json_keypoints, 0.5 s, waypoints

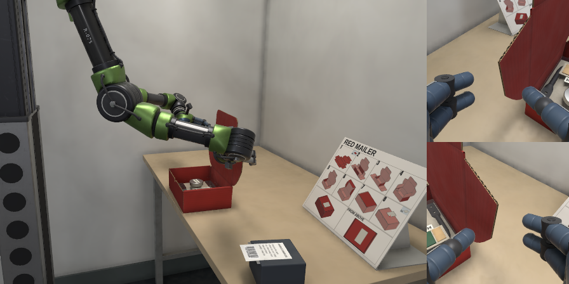R 581 -213 210, 62 67 -42, 78 -60 18, 50, tips 0 -33 146, 12 34 147, -12 34 147. L 582 230 210, 61 -67 -42, -78 -59 -19, 51, tips 0 35 146, 12 -34 147, -12 -32 146. Base. Camera 136 -1285 553, 30 92 -24, 95 -30 2
{"right": {"points": [506.5, -292.9, 260.3, 553.2, -191.7, 203.6, 607.9, -234.2, 216.6], "thumb": [0.0, -33.4, 145.6], "index": [11.5, 34.1, 146.9], "middle": [-11.5, 34.1, 146.8]}, "left": {"points": [508.8, 310.8, 260.8, 553.9, 209.3, 203.3, 609.3, 251.0, 216.4], "thumb": [0.0, 34.9, 145.6], "index": [11.5, -33.6, 146.6], "middle": [-11.5, -32.0, 146.4]}, "base": [0.0, 0.0, 0.000]}

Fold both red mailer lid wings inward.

{"right": {"points": [521.8, -260.0, 257.6, 570.9, -161.9, 202.9, 610.8, -187.6, 214.7], "thumb": [0.0, -23.6, 145.5], "index": [11.5, 24.0, 146.8], "middle": [-11.5, 24.2, 146.7]}, "left": {"points": [523.6, 277.5, 258.1, 574.1, 180.8, 203.7, 608.8, 202.6, 213.6], "thumb": [0.0, 23.3, 145.5], "index": [11.5, -22.6, 146.6], "middle": [-11.5, -22.5, 146.4]}, "base": [0.0, 0.1, 0.000]}
